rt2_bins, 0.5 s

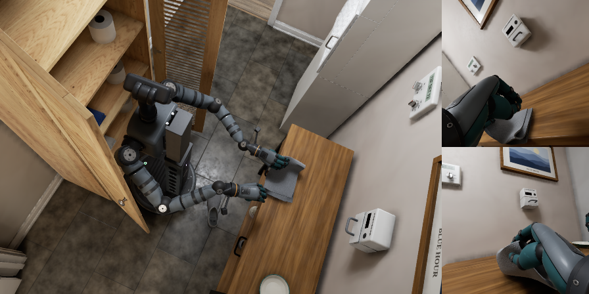R -609 -175 914, -89 -29 -34, -45 54 72, 10, tips 14 35 124, 21 60 125, 4 59 125, -12 57 122, -28 55 109. L -564 80 948, -66 -22 -72, 68 23 -69, 0, tips 15 -42 123, 22 -52 126, 4 -50 125, -13 -51 122, -28 -52 109. Camera -346 549 2402, 4 -39 -92, -91 -39 13

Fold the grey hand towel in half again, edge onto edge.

0 120 154 163 60 125 114 255 128 128 128 128 128 128 128 128 128 128 128 128 128 128 128 128 128 128 128 128 128 255 128 128 128 128 128 128 128 128 128 128 128 128 128 128 128
